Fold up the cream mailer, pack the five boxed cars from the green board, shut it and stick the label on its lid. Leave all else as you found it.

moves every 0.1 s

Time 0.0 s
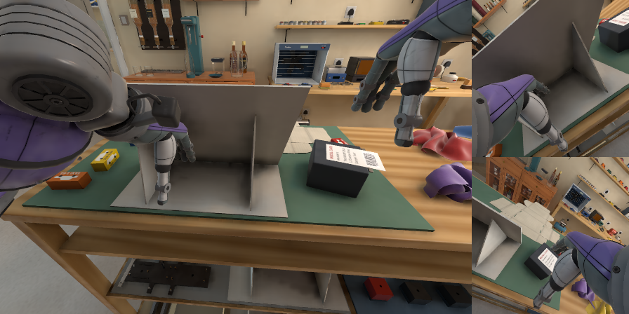C533 R552523310500600500515500599096t515488623i521606624m504606625r487607622e606519264 L475553314500600500485500401096t515512623i521394624m504394625r487393622e408545289 E508534

hold
E509497
E533488
E566475
E598463
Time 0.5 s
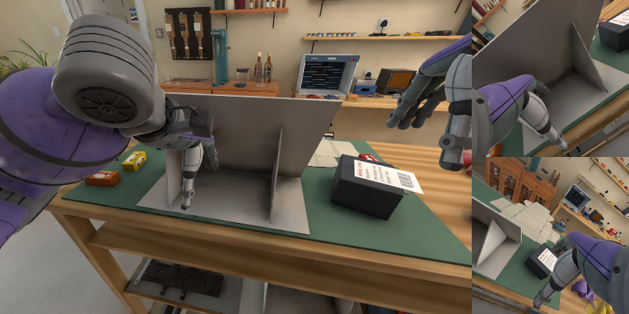C530 R566524300500600500531500595096t515488623i521606624m504606625r487607622e610521246 L490554317500600500469500405096t515512623i521394624m504394625r487393622e420547304 E518530

E622454
E634450
E628452
E609459
E576472
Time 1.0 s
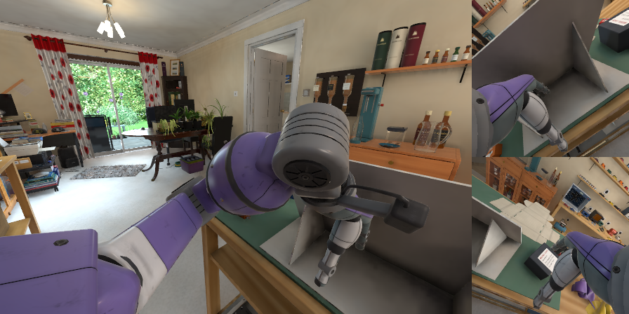C515 R597530245500600500583500556096t515488623i521606624m504606625r487607622e599527175 L548560305500600500417500444096t515512623i521394624m504394625r487393622e485553337 E556516

hold
hold
hold
hold
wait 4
B499500500
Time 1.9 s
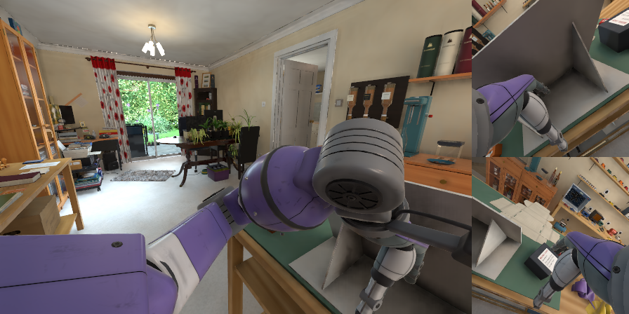C513 R598531235500600500588500547096t515488623i521606624m504606625r487607622e593527165 L556561300500600500412500453096t515512623i521394624m504394625r487393622e496553338 E562514

B497500500
B496500500
B494500500
B493500500
B492500500
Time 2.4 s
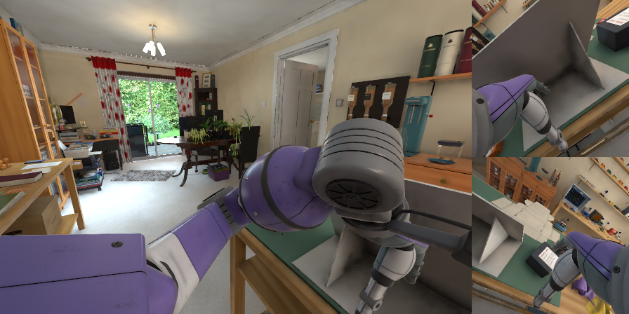C513 R598531235500600500588500547096t515488623i521606624m504606625r487607622e594527166 L556561300500600500412500453096t515512623i521394624m504394625r487393622e496553339 E562514

B492500500
B491500500
B490500500
B489500500
B490500500
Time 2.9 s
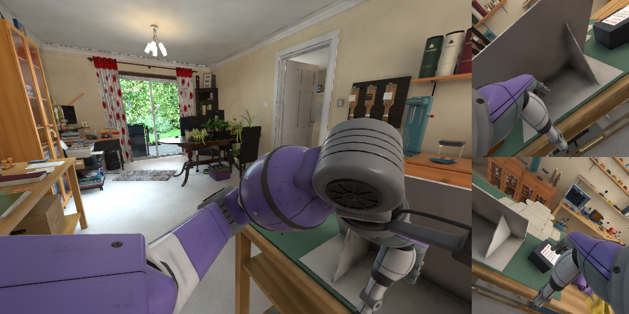C513 R598531235500600500588500547096t515488623i521606624m504606625r487607622e594528166 L556561300500600500412500453096t515512623i521394624m504394625r487393622e496553339 E562514

B490500500
B491500500
B492500500
B492500500
B493500500
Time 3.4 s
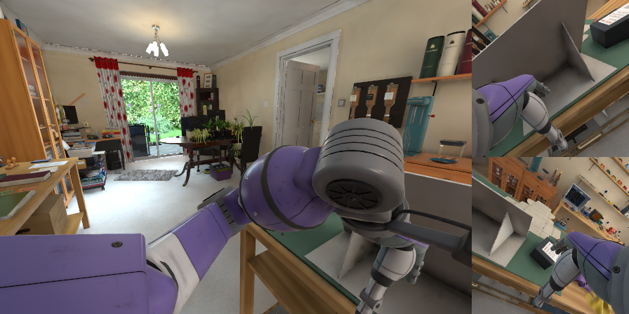C513 R598531235500600500588500547096t515488623i521606624m504606625r487607622e594527165 L556561300500600500412500453096t515512623i521394624m504394625r487393622e496553339 E562514

B494500500
B495500500
B497500500
hold
B499500500
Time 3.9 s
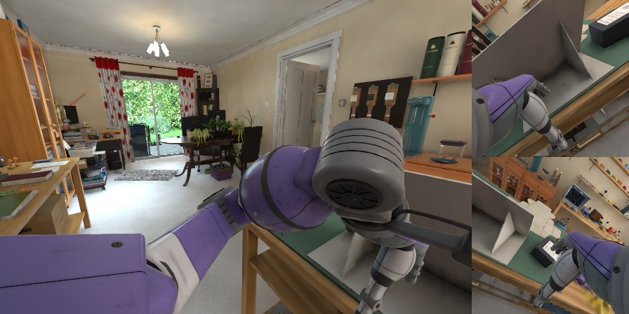C513 R598531235500600500588500547096t515488623i521606624m504606625r487607622e593527165 L556561300500600500412500453096t515512623i521394624m504394625r487393622e496553338 E562514

hold
hold
hold
hold
hold
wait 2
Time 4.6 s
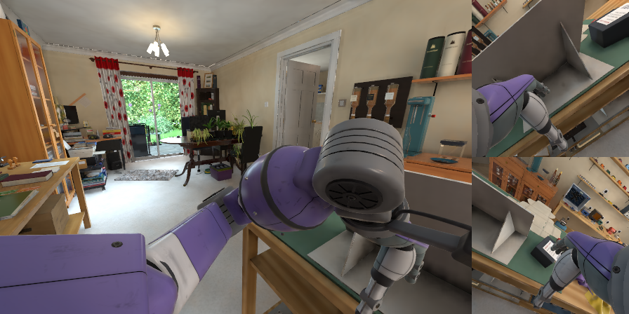C513 R598531235500600500588500547096t515488623i521606624m504606625r487607622e593527165 L556561300500600500412500453096t515512623i521394624m504394625r487393622e496553338 E562514

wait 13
Li498500500m500512501r500507501
Li496500500m500543488r500533498
Li495500500m501558464r502561474
Lm502543455r502554453
Li498500500m502518467r504528451
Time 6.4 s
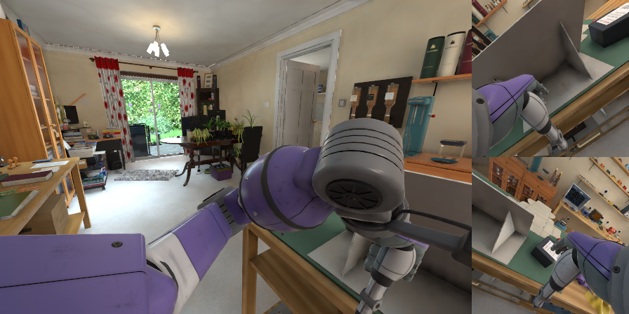C513 R598531235500600500588500547096t515488623i521606624m504606625r487607622e593527165 L556561300500600500412500453073t515512623i516396624m505452592r489454596e496553338 E562514

Lm501504486r501507474
Lm500502493
Lm500501495r500500495
R500499500 L500499500
R500495500e499495500 L500495500e499495499
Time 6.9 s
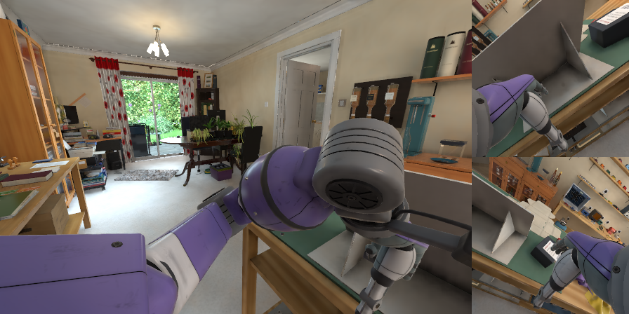C513 R598531235500600500588500547096t515488623i521606624m504606625r487607622e593527165 L556560300500600500412500453072t515512623i515394624m506457575r490460567e496553338 E562514

R499489500e498489499 L500489500e499490499
R499484499e497484498 L499484500e498486498
R499480499e497480498 L499480500e498482498
R500476500e496477499 L500476500e499479498
R500474500e496476501 L500474500e501478497
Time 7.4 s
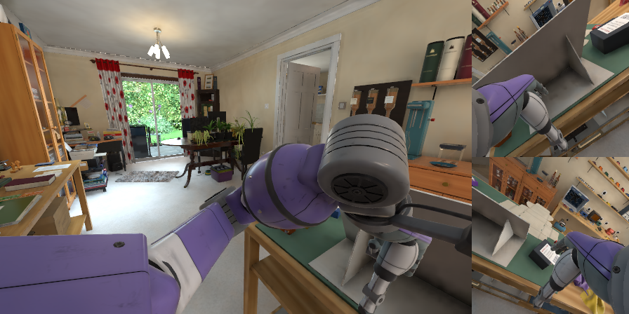C513 R600530236500600500588500547096t515488623i521606624m504606625r487607622e594527166 L557559301500600500412500453072t515512623i515394624m506457574r490460566e497553338 E562514

R500474500500500499500e497477500 L500475500500500499500e500478497
R500478500e497479499 L500478500e499480498
R500481500e497481499 L500481500e500482498
R500484500e498484499 L500485500e500485498
R500486500e498486499 L500486500e499486498
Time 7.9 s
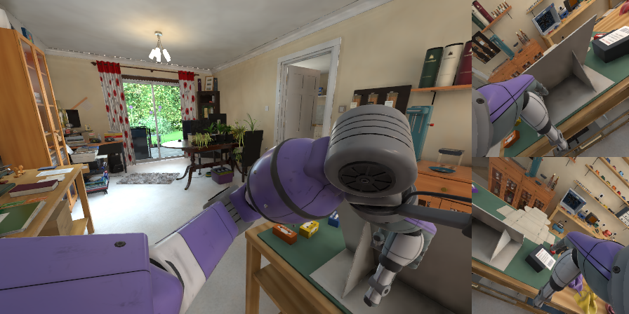C513 R602528237501600500588499547096t515488623i521606624m504606625r487607622e594525167 L559557302501600500412501453072t515512623i515394624m506457574r490460566e499553338 E562514

R500484501e498484499 L500484500e499484498
R500482501501500500500e498482499 L500482500e500483498
R500484500e498484499 L500484500e500485498
R500483499e498484499 L500483500e500484498
R500484500e498483499 L500484500e499484498
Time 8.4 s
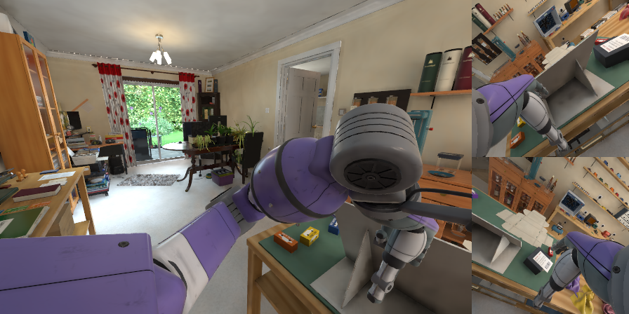C513 R603527238501600501588499547096t515488623i521606624m504606625r487607622e594525167 L561557303501600500412501453072t515512623i515394624m506457574r490460566e500553338 E562514

R499483500e497482499 L500483500e499484498
R500483500e497482499 L500483500e499484497
R500482500e497481498 L500482500501500500500e498483497
R500478500e496477498 L500478500e498480497
R500477500e496476498 L500477500e498479497
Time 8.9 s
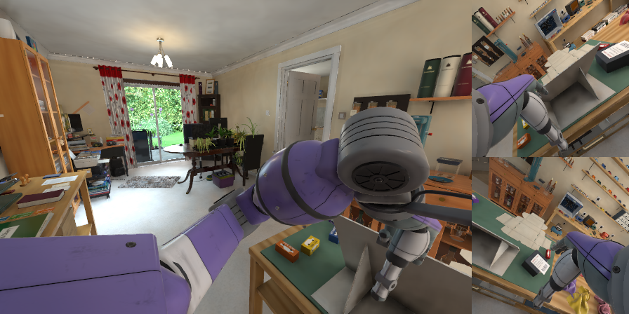C513 R606528239501600501588499547096t515488623i521606624m504606625r487607622e595525168 L564558304501600501412501453072t515512623i515394624m506457574r490460566e502554338 E562514

R500478500e495476498 L500478500e497479497
R500481500e495478497 L500481500e497481496
R501484500e495480496 L500483500e496483496
R501488500e495482496 L500488500e493486496
R501494501e496488497 L501494500499500501500e495493496
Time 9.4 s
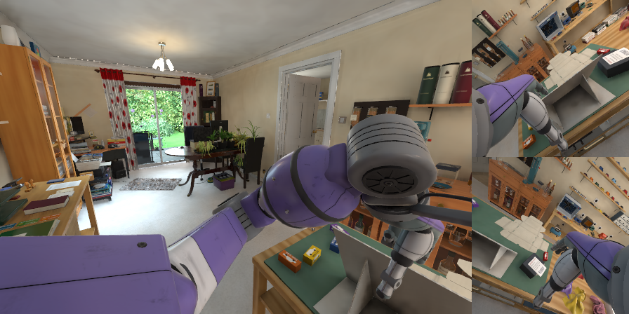C513 R610531241501600501588499547096t515488623i521606624m504606625r487607622e596526168 L567560306501600501412501453072t515512623i515394624m506457574r490460566e504557338 E562514

R501499501499500501500 L501499501e499500497
R501502500 L500502500
hold
hold
L500498500
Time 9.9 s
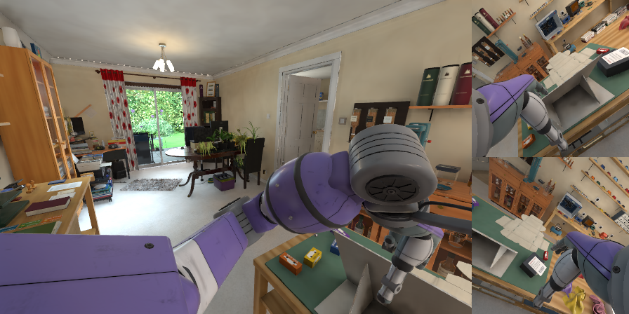C513 R611533242500600500588500547096t515488623i521606624m504606625r487607622e597527169 L568562307500600500412500453072t515512623i515394624m506457574r490460566e504559338 E562514

hold
B500503500
B500507500
B500512500
B501516500
